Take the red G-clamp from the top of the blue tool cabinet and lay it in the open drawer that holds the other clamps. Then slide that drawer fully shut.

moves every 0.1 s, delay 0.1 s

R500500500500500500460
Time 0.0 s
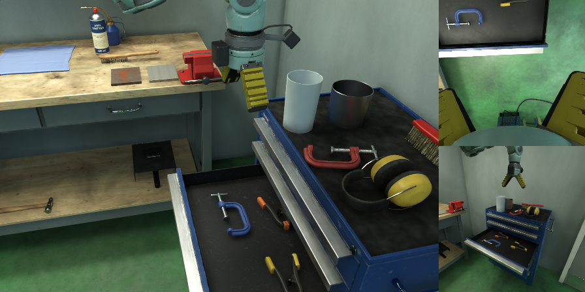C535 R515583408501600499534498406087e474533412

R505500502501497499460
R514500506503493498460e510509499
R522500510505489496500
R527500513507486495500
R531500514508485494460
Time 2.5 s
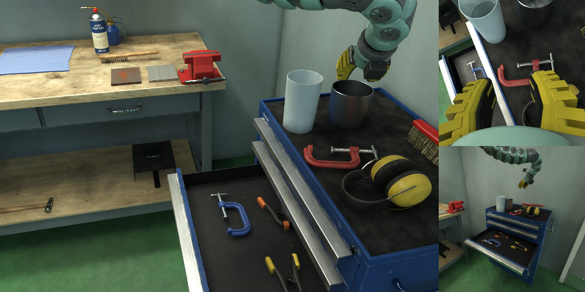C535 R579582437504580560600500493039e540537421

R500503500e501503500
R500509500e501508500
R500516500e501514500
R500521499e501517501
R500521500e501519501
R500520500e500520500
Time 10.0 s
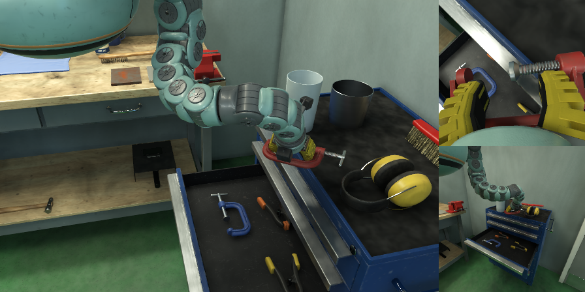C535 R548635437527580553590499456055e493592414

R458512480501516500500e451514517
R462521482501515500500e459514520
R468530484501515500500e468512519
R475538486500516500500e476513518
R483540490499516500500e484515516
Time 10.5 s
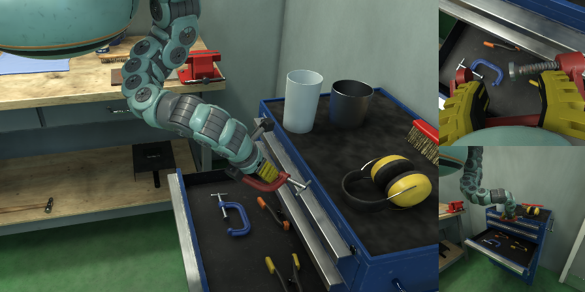C535 R527644426541579545573501432055e469597422

R492535493499517501500e490513513
R499531495499517501500
R505529495499517500500
R507529496499518500500
R507529496498518501500
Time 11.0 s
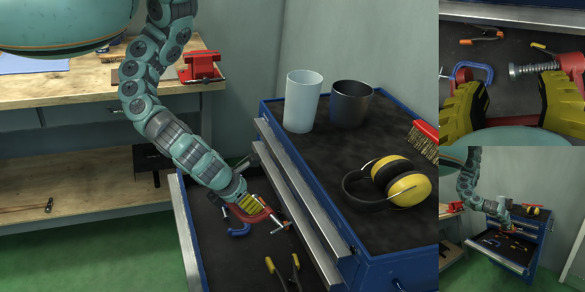C535 R523664423553579530548501412055e464606429

R507526497498516500500
R507521497499513500500
R506514499499509500500
hold
R500500500
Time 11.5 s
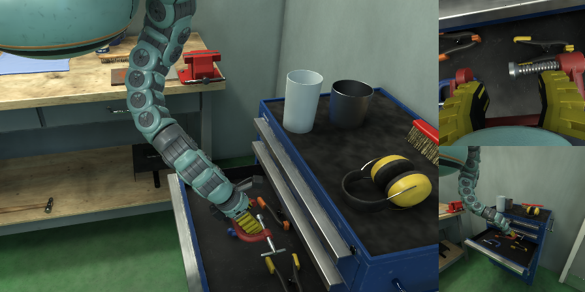C535 R527678421559580515523501403055e468613435

hold
hold
hold
hold
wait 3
R500502500e499503502
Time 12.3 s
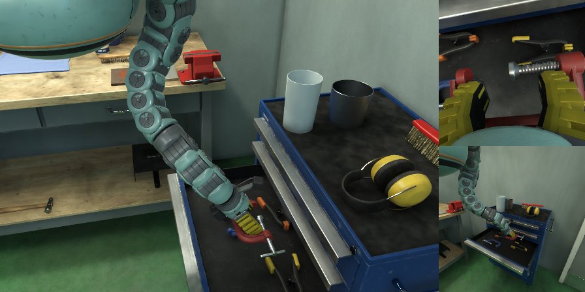C535 R527678422559580514523500403055e468613435

R500508500e499509502
R500515500500501500500e499516501
R500522500e500521500
R500525500e502523500
R500522500e501521500
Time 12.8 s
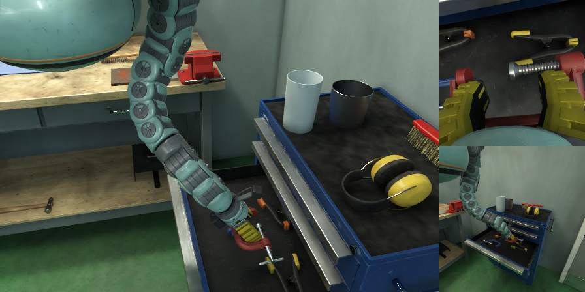C535 R527687422559580514522500402055e468620435

R500518500e499519500
R499517499e498519500
R500518499e499520500
R500519499e499520500
R500520500e499520500
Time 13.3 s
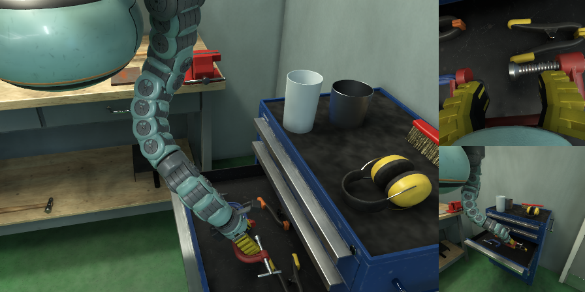C535 R527698421559580514522500402055e468631436

R500518500e499519500
R501513500e497517500
R500506500e496511499
hold
R500500500
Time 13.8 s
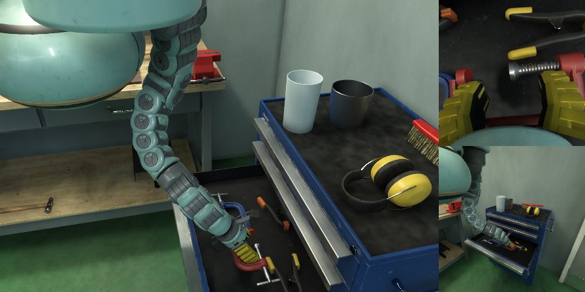C535 R526705422559580513522500402055e467641435

hold
hold
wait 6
R500500499
R500509499
R500518499
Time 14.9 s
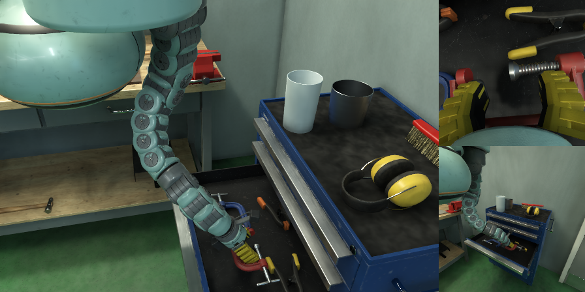C535 R526705421559580514522500402055e468641435

R500523500
R500524500
R500520500
R499515500
R499511499
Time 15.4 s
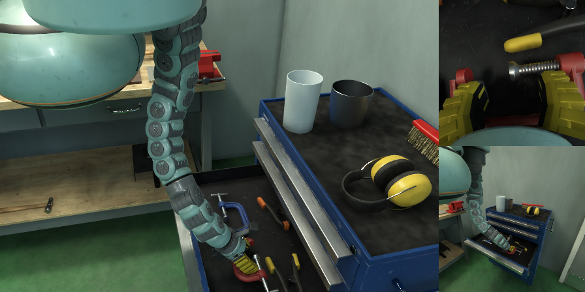C535 R527718422559579514522501402055e476647436

R499508500499499501490
R501503499499500501490
R500501499499500500490
hold
hold
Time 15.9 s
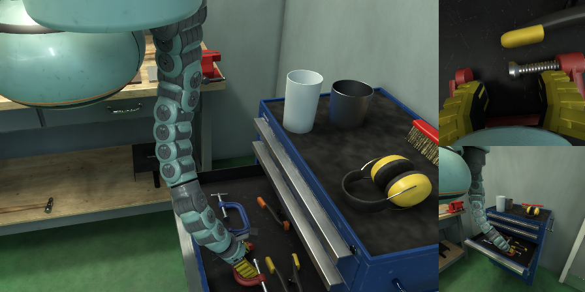C535 R527721422559580514522501403055e479648435

R499501500500500500490
hold
hold
hold
hold
R498487499500500501480
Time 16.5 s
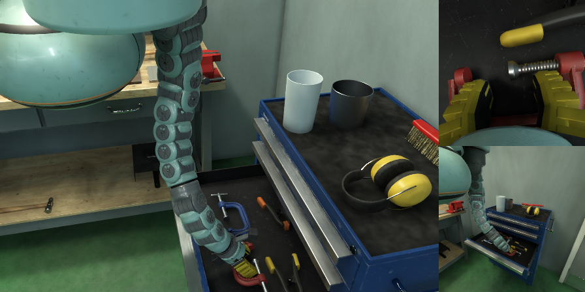C535 R527721421559580513522500402045e479648436

R496473498499500501468
R491465498499500501500e465479492
R488461498500501501500e466473486
R490470501501501501500e477478492
R496487503e492494502
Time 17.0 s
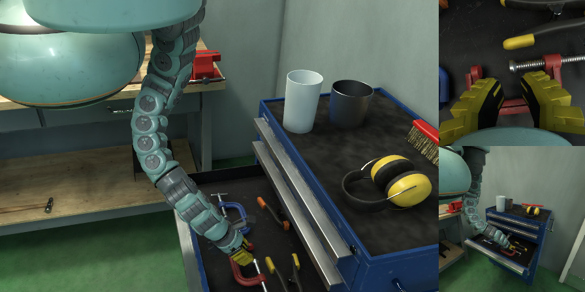C535 R523707420557581512522499402017e465639432

Re500503507
R500499499501500499491
R490486498500500501500e490492503
R477472497500501504485e477476501
R465474497500502505500e473473504
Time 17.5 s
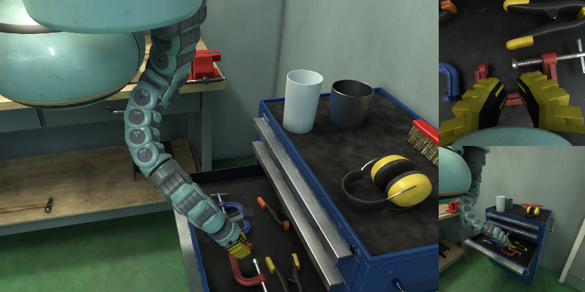C535 R520701420556582512521500402015e461636434

R458484496500502504500e476483515
R453494495500502504500e480492522
R452499494500502504500e485498523
R451501493500502505500e489501521
R451502493500502505500e491501516
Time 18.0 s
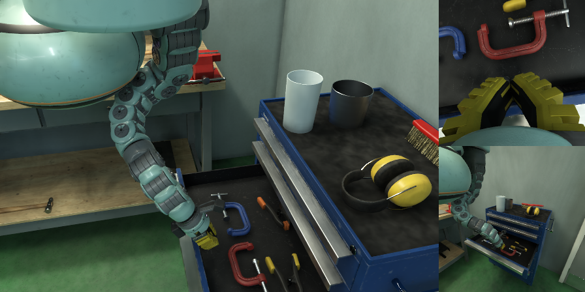C535 R497693417549587508516500401000e449627441

R451504492499502505500e492501511
R453507493499502505500e492501505
R467519497
R486533498
R500535501500500501500
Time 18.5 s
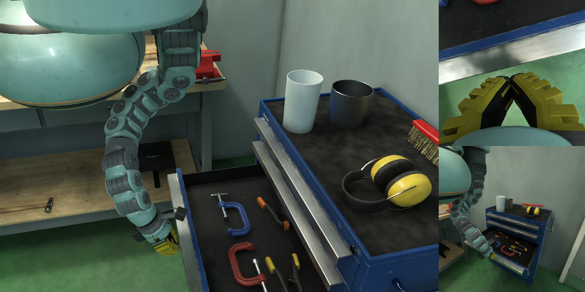C535 R473697413543590505513500401000e445629446

R504529503
R503517503
R502506500
hold
hold
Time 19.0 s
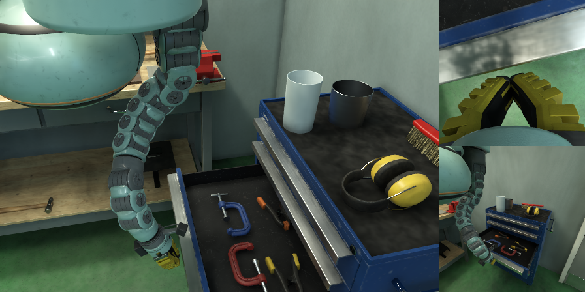C535 R474710414542590506513500401000e450637444

R507500502500501499500
R514500503500501498500
R522500505500502496500
R532500507500503494500
R542499509500503492500
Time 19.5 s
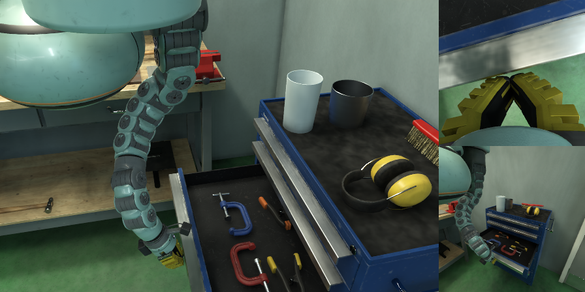C535 R478710415544590504511499401000e451637445

R546499510501503491500
R549499510501504490500e518512511
R550498509500505490500e521513513
R550497509500505489500e521511511
R550497509500504489500e522510509
